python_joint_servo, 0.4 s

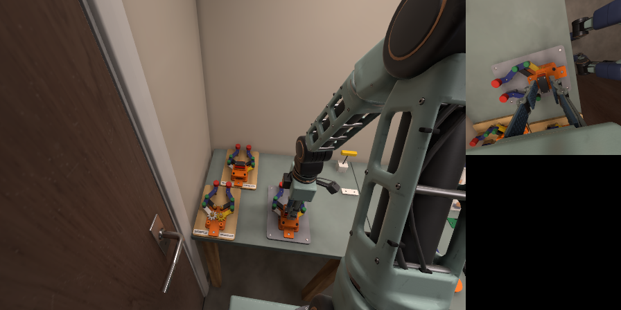R joints 7 30 10 129 -13 23 -76, 397 9 881, 0 -1 -100, -100 0 0, 32. Torso joints 400. Base. Camera -1 146 1537, 68 10 -73, 14 -99 0
arm.servo_j([0.125, 0.515, 0.172, 2.248, -0.235, 0.399, -1.329])
arm.gripper.move(0.032)
torso.move(0.400)
base.move(0.000, 0.000, 0.000)

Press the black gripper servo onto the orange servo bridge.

arm.servo_j([0.140, 0.481, 0.189, 2.249, -0.224, 0.433, -1.340])
